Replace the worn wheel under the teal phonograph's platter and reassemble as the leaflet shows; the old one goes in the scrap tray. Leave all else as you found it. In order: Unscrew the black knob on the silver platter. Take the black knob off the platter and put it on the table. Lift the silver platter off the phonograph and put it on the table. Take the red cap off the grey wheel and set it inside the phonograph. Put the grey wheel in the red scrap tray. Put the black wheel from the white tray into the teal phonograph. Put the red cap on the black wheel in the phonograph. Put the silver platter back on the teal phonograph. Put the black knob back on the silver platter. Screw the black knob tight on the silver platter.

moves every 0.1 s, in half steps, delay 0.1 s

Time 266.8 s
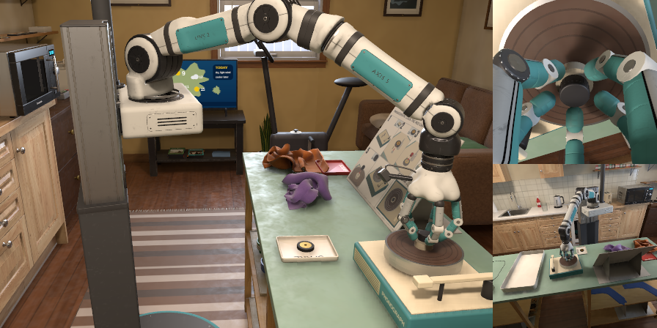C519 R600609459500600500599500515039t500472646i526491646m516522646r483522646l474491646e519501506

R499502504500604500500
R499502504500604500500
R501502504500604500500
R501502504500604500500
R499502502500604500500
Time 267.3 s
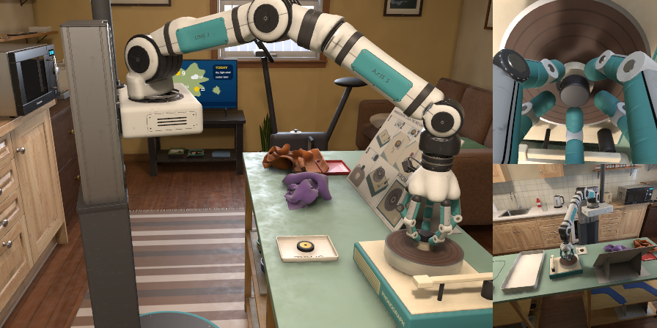C519 R600609459500600500568500426039t500472646i526491646m516522646r483522646l474491646e520501506

R499502502500604500500
R501502504500604500500
R501502504500606500500
R499502504500606500500
R499502504500604500500
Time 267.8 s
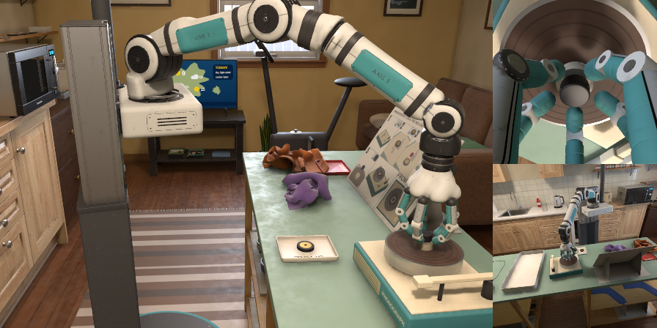C519 R600609459500600500477500403039t500472646i526491646m516522646r483522646l474491646e520501506

R499502504498604501500
R501502504498604501500
R501502504500604500500
R501502504500604500500
R499502502500604500500
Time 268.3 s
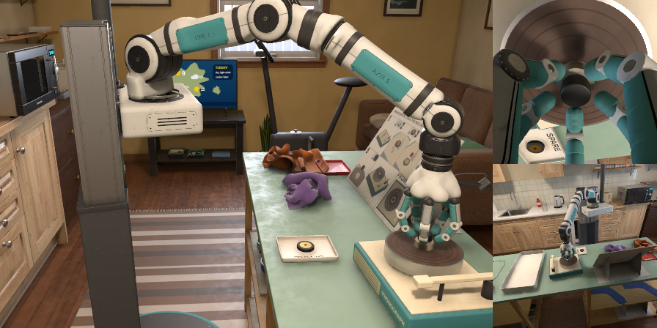C519 R600609459500600500406500465039t500472646i526491646m516522646r483522646l474491646e520501506

R499502504500592500500
R499500504500552500500
R501500504500516500500
hold
hold
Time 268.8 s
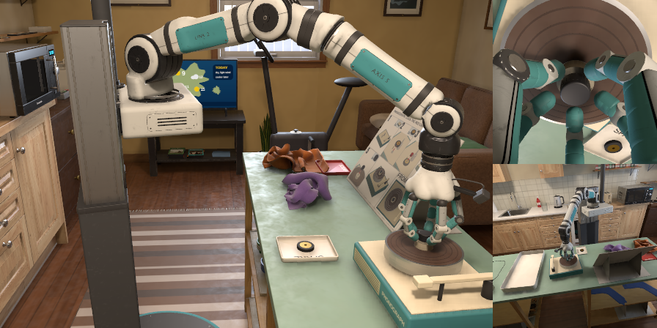C519 R600609459501600500404500526039t500472646i526491646m516522646r483522646l474491646e519501506

Rt500501500i498501500m499498500r502498500l501500500
R499502504498498501500t500505500i495502500m497496500r504496500l505501500
R499502504498496501500t500508500i492503500m495493500r505493500l508503500
R501502504501494502500t500510500i495502500m497496500r503496500l509503500
R501502504501488502500t500504500i495502500m497496500r503496500l504502500
R499504502500476500500t500499500i499500500m499499500l502501500
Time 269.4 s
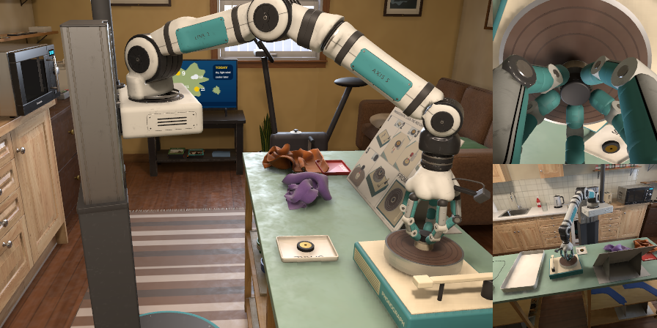C519 R600609459500600500403500524027t500479646i521493647m513518647r488517647l480493646e520501506

R499504504500444500500t500510494i484505491m490485491r510486491l514505492
R499502504500412500500t500519488i473508481m484476481r517477481l525508482
R501500504500398500500t500520489i473508482l525509482
R501498504500396500500t500522486i469509477m483474477r518476478l528510478
R501496504499396498500t500526482i464511471m479469471r521471472l533512472
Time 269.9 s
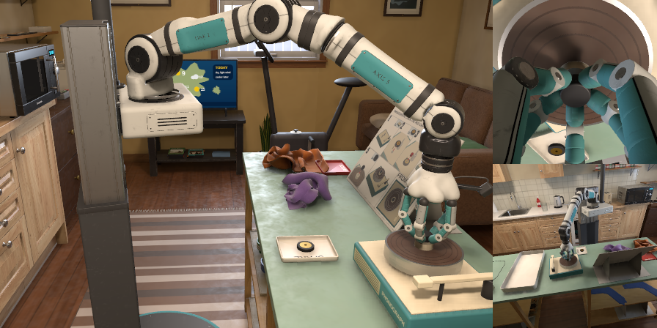C519 R600610459499600500406500465020t500481645i518494645m510516645r490514645l483494645e520502506

R501496504499396498500i464511470m480468470r521471471l534512472
R501494504500396500500t500526482r521470471l534512472
R501494504500396500500i464510470
R501494504500396500500
R501494504500394500500
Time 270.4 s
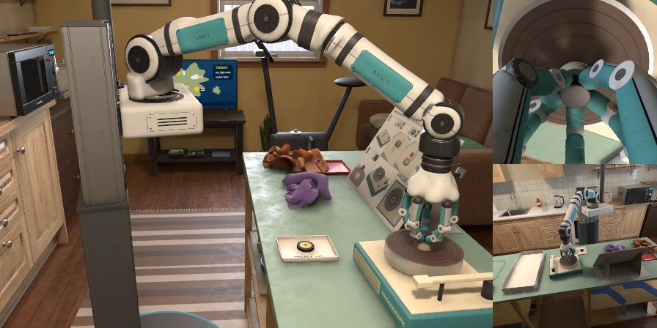C519 R600610459500600500476500403020t500482645i518495645m509516645r490514645l484494645e519501506

R502494506500394500500m481467470l533513472
R502494506500396500500
R502494506500396500500
R502494506500396500500
R502492506500396500500
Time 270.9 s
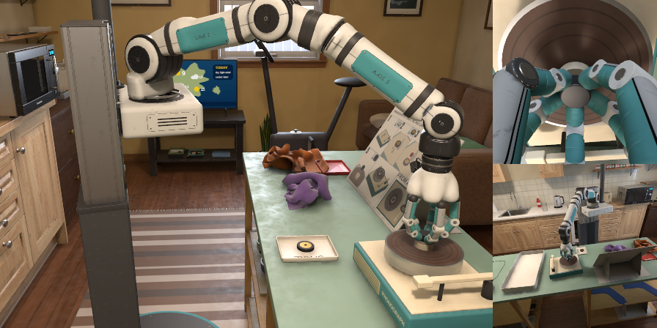C519 R600610458500600500567500426020t500482645i518495645m509516645r490514645l484494645e519501506

R500492506500396500500
R500492506500396500500m482466470l533514472
R500492506500396500500
R500492506500394500500
R500492506500394500500
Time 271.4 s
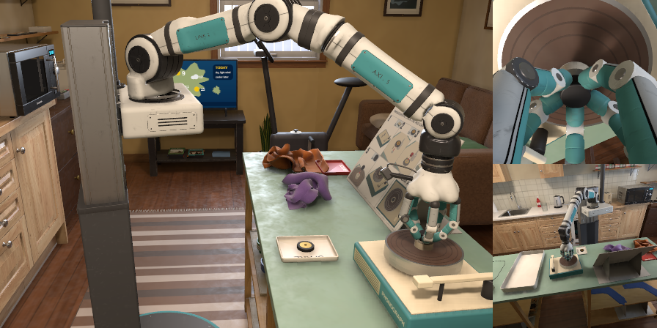C519 R600610458500600500599500514020t500482645i518495645m510515645r490514645l484494645e519501506

R500492506500396500500
R500492506500396500500
R500492506498396501500
R497492505498396501500
R497490505500396500500i463510470m483466470
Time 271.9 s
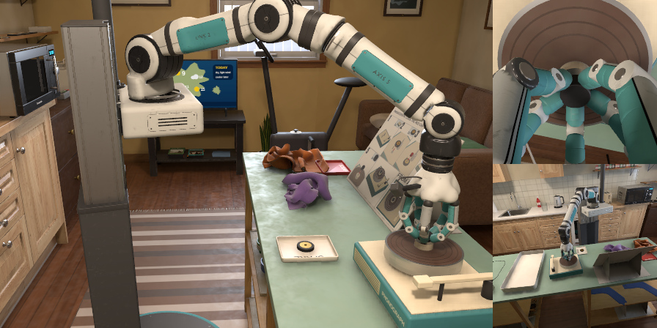C519 R600610459500600500543500590020t500482645i518494645m510515645r490514645l484494645e519501506

R499490504500396500500
R499490504500396500500
R499490504500396500500
R497496503500396500500
R499508502500422500500i463512469r517470473l531512474
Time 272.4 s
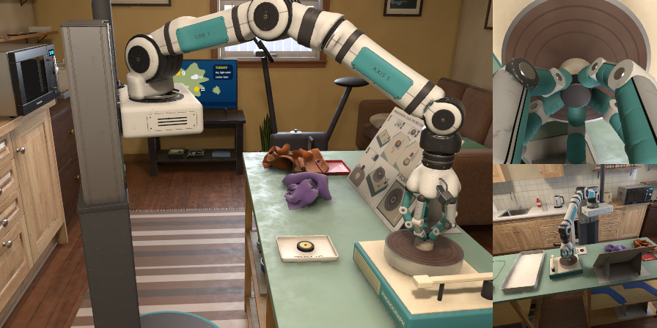C519 R600608459500600500449500586019t500482645i518493646m512514645r492514645l484495644e519500506

R501506502500464500500
Rm480468470r516470473l531510474
hold
hold
R501500504t500522486i468511476m484472477r512474480l526509481
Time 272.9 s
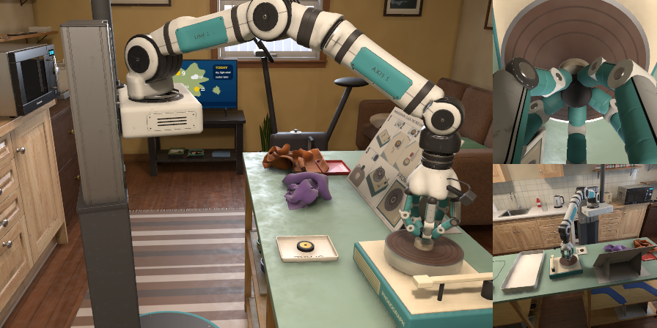C519 R600608459500600500422500563019t500482645i518493646m512514645r492514645l485495644e519500506

R501494504t500517490i475509483m488478484r507480487l519506488
R500486506t501511494i482507489m493483490r503486493l511504494
R497480511t501510495i484507490m494485492r502488494l510504495
R492484525497498497500t501510495i485506491m495486493r502489495l509504495
R489492544495496491500t501510495m496487493r502490495
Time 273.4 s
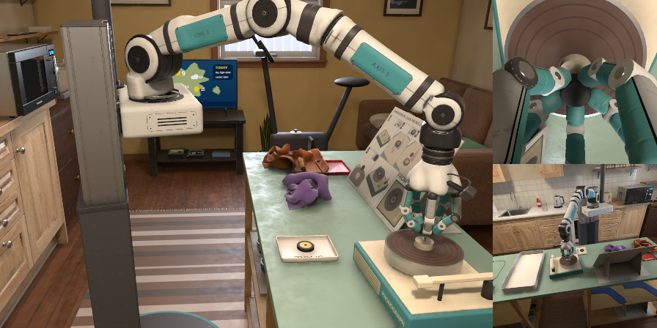C519 R600605459500600500423500563021t500480646i519493646m512514645r491514645l483494645e519498506

R484504563492496486500t501510495i486506492r501491496l509504495
R480516572488494478500t501510495m497488494
R478524577488494472500t501510495l508503496
R477530581490494470500t501510495
R476536586491494474500t501510495
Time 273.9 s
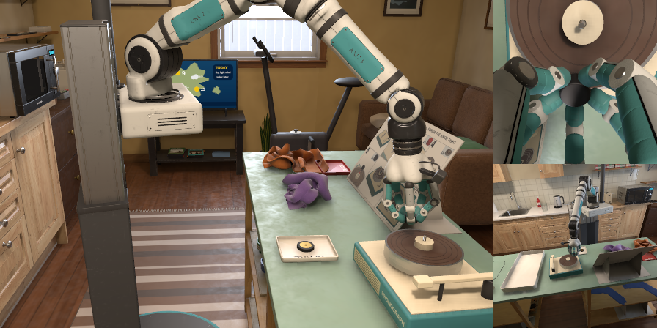C519 R596607475518598493421518559021t500480646i519493646m512515646r490514646l483494645e513480515

R477544589495494481500t501510495m496488494l509504495
R478548591501492496500t501510495
R479550589503492512500
R482550584506492523500t501511494i485506491m496487493r503491495
R485546575509494531500t501511494l510504494
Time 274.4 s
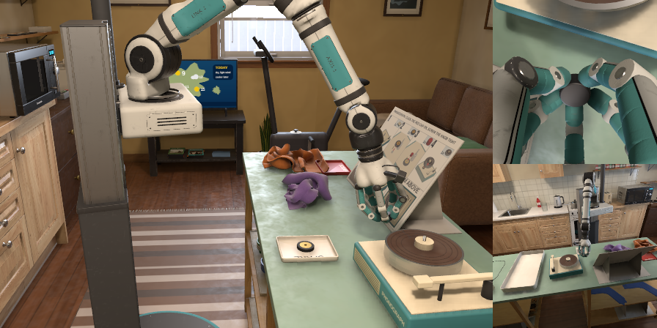C519 R589618497528596492420528553021t500480646i519493646m512515646r489514646l483494646e514476524

R487548566509494533500t501512494i484506491m495486492r504490494l511504494
R488550561509494531500i483506490m495485491r505489493l512504493
R490548553504494524500t501512493m494484491r505488493
R492542540502494514500t501513493i482506489l513504493
R495536526502496508500t501513493
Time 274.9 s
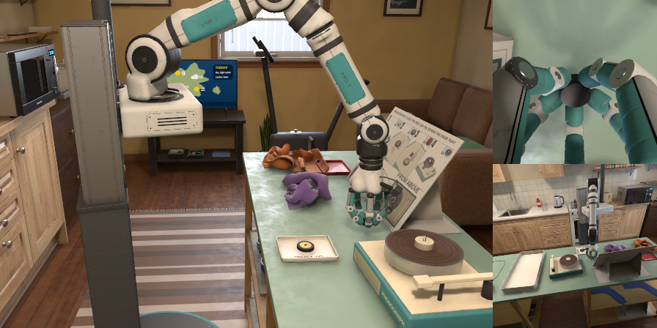C519 R585630515503600499413503549021t500480646i519494646m512515645r489514645l483494645e522487531

R498528515t501512494
R502522508t501512494i482506490
R501518504t501512494r505489494
hold
R502504501
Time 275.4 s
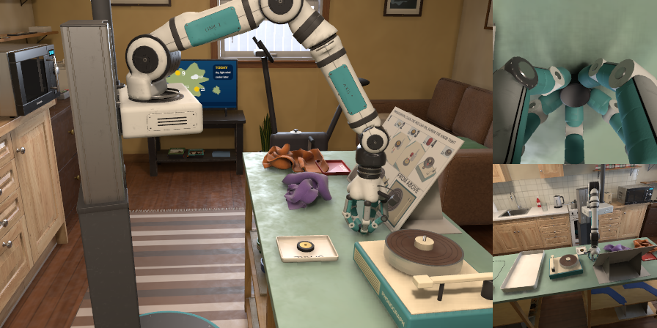C519 R584637518499600500412499548021t500480646i518494646m511515645r489514645l483493645e525493532

Rt501513493i482506489l512505493
hold
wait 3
R503504503
hold
hold
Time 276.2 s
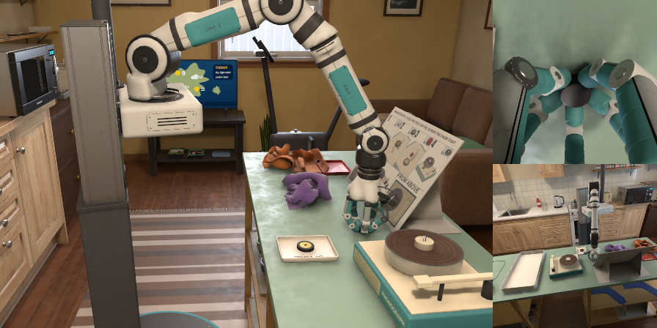C519 R584637518500600500412500548021t500480646i518494646m511515645r489514645l483494645e525493532

hold
R502504501500502500500t500506497i491503495m497492496r503495497l506502497
Rt500499500i499500500m500499500r500499500l501500500
R501504502500502500500i501500500m501500500r499500500l499500500
R501504502498504501500t500499500m501500500r499500500
Ri501500500m501500500r499501500l499500500
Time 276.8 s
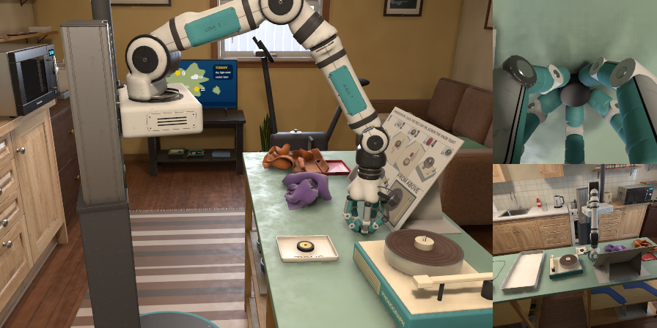C519 R584637518500600500413500549024t500479646i520493646m512516646r489515646l481493646e525493532

R501504504501502502500t500499500m501501500
R501500504t500495500i505498500m503504500r497504500l495498500
R501494502t500489500i510497500m506509500r494508500l490497500
R501486502t500487500i513496500m508511500r492511500l487496500
R502478501t500488501i513496501m508511501r492512501l486496501
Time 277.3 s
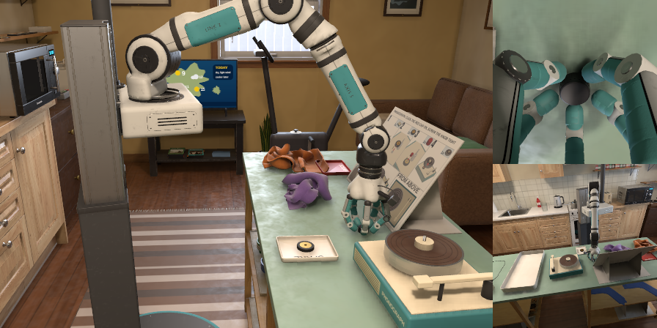C519 R584636518499600500414499550037t500471646i526491646m516521646r485520646l476491646e525493532

R504470493499502496500t500489501i512497501m507510501r492512501l487497501
R505460480498504492500t500489501i511497501m507510501r492511501l488497501
R510454462496508485500t500492500i509497500m505508500r494509500l491497500
R514452446496510476500l494498500
R514456440494510471500m502503500
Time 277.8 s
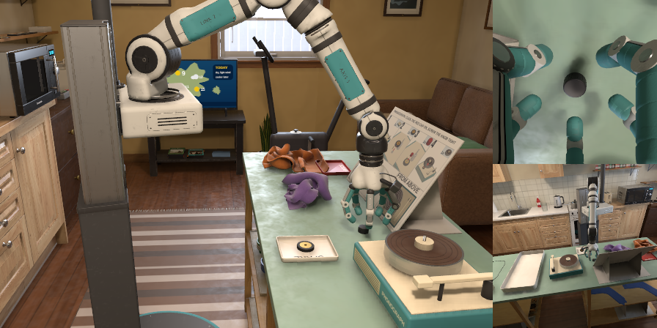C519 R586625511508600498416508554072t500455647i542486647m526535647r474535647l459486647e521484530

R514460440491510469500t500499500m501501500
R519460434491512474500
R523458425492512477500
R525460416495514491500
R526462414500514506500
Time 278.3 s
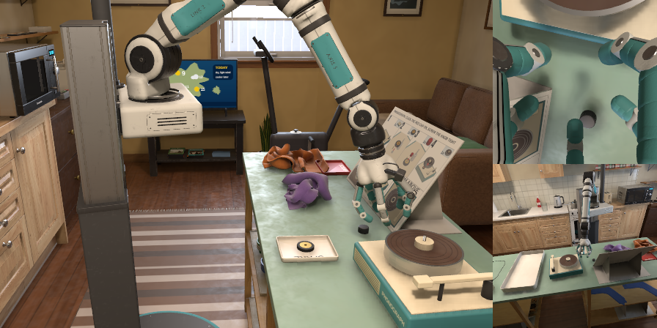C519 R591613492532594490427531561076t500454647i544485647m527537647r473537647l457486647e513475523

R527468418505512519500
R527472424509510526500
R524476429512510530500
R521482434512510530500
R518492439509508525500
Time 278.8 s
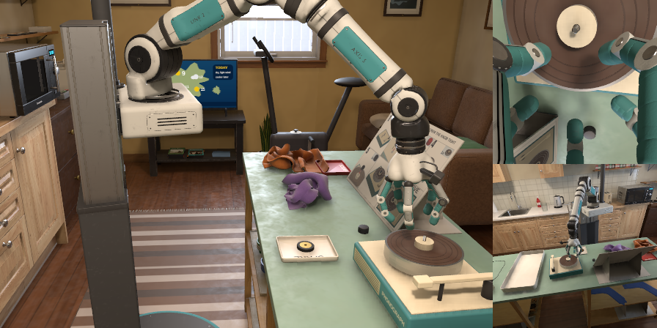C519 R597604470511599496430511570076t500454647i544485647m527537647r473537647l457486647e514482514

R516502446507506517500
R511512464503504510500
R505518482501502504500
R503514495
hold
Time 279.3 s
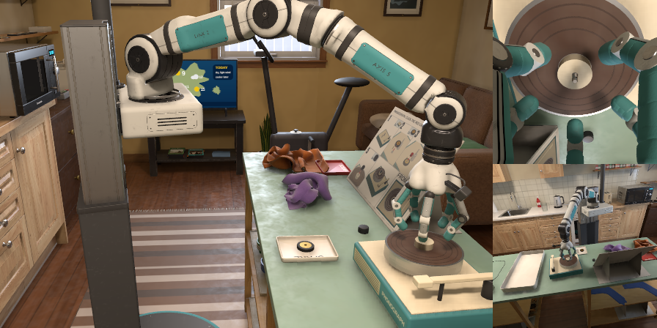C519 R600606459499600501432499573076t500454647i544485647m527537647r473537647l457486647e519499506

hold
hold
R501514504t500503500i497501500m498497500r502497500l503501500
R501524504t500507500i493502500m496494500r504495500l506502500
R499532504t500510500i490503500m494492500r506492500l509503500
R499530502t500511500i489504500m493491500r506491500l511504500
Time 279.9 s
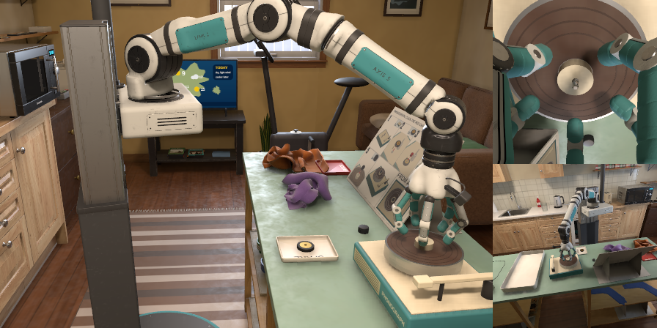C519 R600608458500600500432499573071t500457647i542486647m525535647r475535647l459486647e520501506

R499526502t500511500i489504500m493490500r507490500l511504500
R501516504t500512500i488504500m493490500r507490500l512504500
R501510504t500512500i488504500m493490500r507490500l512504500
R499506504t500504499i494502498m496495498r503495498l505502498
Rt500514493i481506490m488484490r512484490l519506490
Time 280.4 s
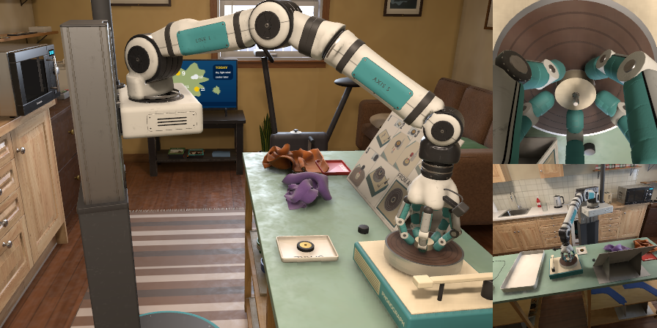C519 R600614458500600500432500573037t500474647i526491647m516522647r484522647l474492647e520505505

Rt500522487i471510480m481474480r519474480l529509481
R501502504500498500500t500528483i465512474m478470474r523470474l535511475
R501500504498496501500t500528482i465513472m478469472r523469472l535511473
Ri465513472r523469472l535510473
R499500504500498500500m477469471
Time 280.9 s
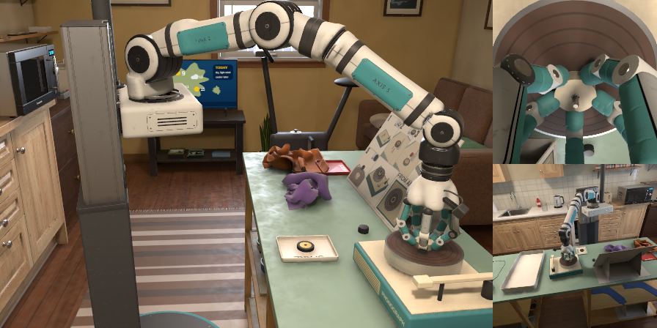C519 R600614458500600500431500572030t500478645i521492645m514518645r486519645l479494645e520505505

R499496504l535509474
R499492502
R501488502
R501486504
R501482504i465514472l535508473
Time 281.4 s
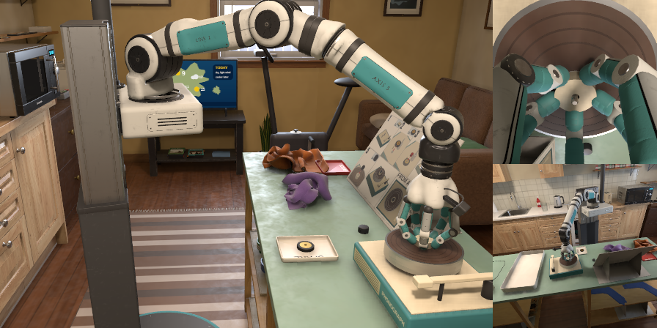C519 R600613458500600500430500572030t500478645i521492645m514518645r486519645l479494645e520504505

R499478504
R499472504
R499466504
R501456504
R496450501i465515472m476469471r524470472l536507474
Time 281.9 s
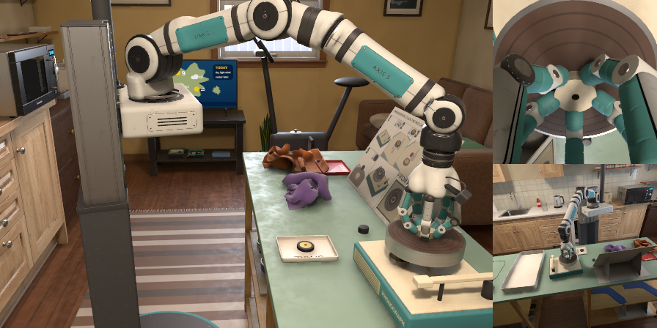C519 R600606458500600500430500572030t500478645i521492645m514518645r486519645l479494644e519499506

R470454498500502500500
R440466492500506500500
R416482488500510500500
R403498487499514502500
R401512486499514502500
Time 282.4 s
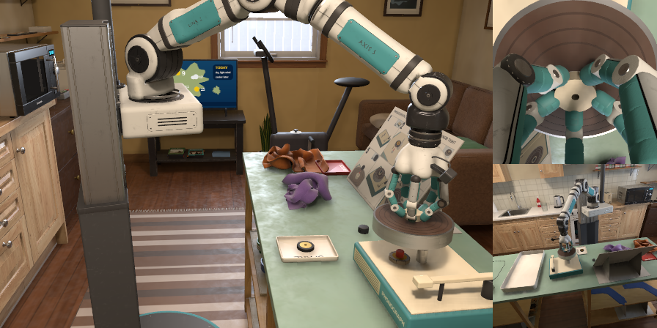C519 R588596456500600500433500574030t500478645i521492645m513518645r486519645l479494645e511484506

R403520485501514502500
R405530485501514502500
R407540486500516500500
R414552489500514500500
R425562490499512502500
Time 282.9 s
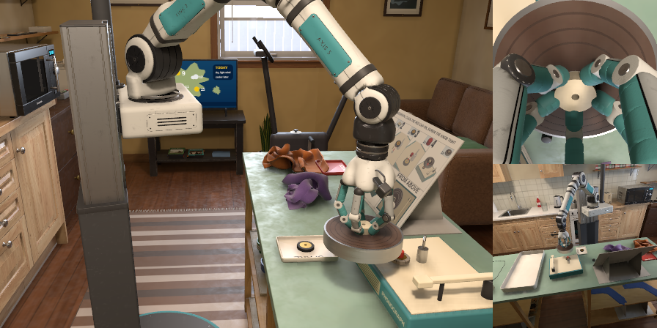C519 R562603452500600500444500583030t500478645i521492645m513518645r486519645l479494645e501473503

R440572494499510502500t500527481i466515473r525470472l536506474
R457572495500510500500
R475562499500506500500
R485550500
R495538504498502501500
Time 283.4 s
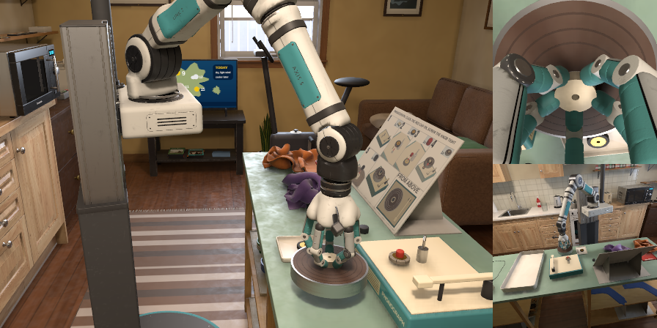C519 R547620449500600500452500588030t500478645i521492645m513519645r486519645l479494645e500478496

R497530505
R501522504
R501518502
R501512502
R501508504
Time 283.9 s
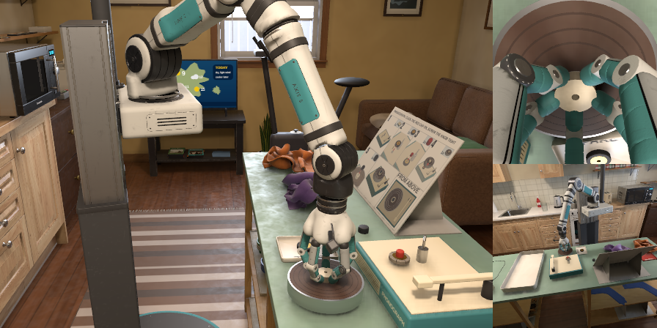C519 R546629449500600500453500588030t500478645i521492645m513519645r485519645l479494645e502483494

R501504504
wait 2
R503502503t500515492i481509489m487482488r515483488l520503489
R503502503500502500500t500500501i499500500m500499500r500499500l501500500
Rt500499500i501500500m500501500r499500500l499500500
R501502502500504500500
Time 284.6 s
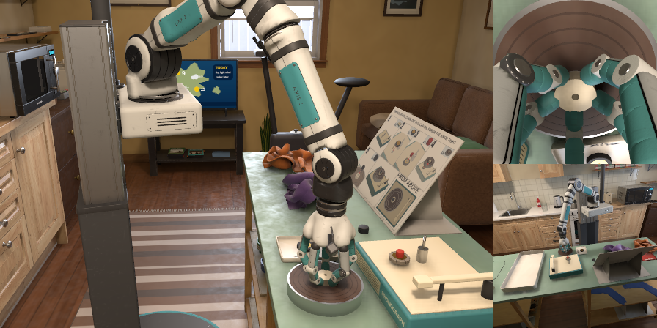C519 R546630449500600500453500588031t500477646i522492646m514519646r485519646l478494645e502484493

Rt500500499m500500499r500500499l500500499
Rt500500499i500500499m500500499l500499499
R501498504498502501500t500495500i505499500m502503500r498504500l496498500
R501492504t500491500i508498500m504506500r496506500l493496501
R501484504t500492501i508498501m504506501r496507501l492496502
